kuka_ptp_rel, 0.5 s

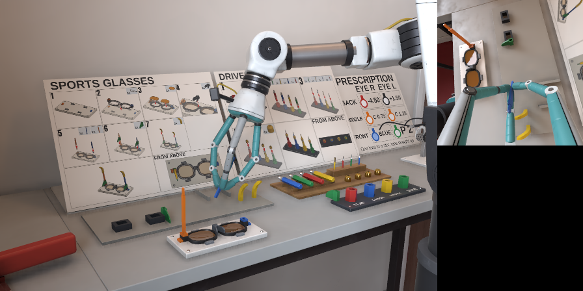R joints 64 29 -81 93 -99 67 -77, 465 80 61, -5 40 -92, 71 -63 -31, 1, tips 0 -5 199, 10 6 199, -4 3 199. Torso joints 411. Camera -278 584 369, 81 -54 -24, -55 -83 0

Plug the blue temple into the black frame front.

PTP_REL {A1 -0.35, A2 -2.01, A3 0.63, A4 2.40, A5 -1.52, A6 4.93, A7 38.20}
GRIP(0.0)
SET_thumb({thumb_x 0.0, thumb_y -0.7, thumb_z -0.3})
SET_index({index_x -0.1, index_y 0.7, index_z 0.8})
SET_middle({middle_x 0.0, middle_y -0.2, middle_z -0.1})
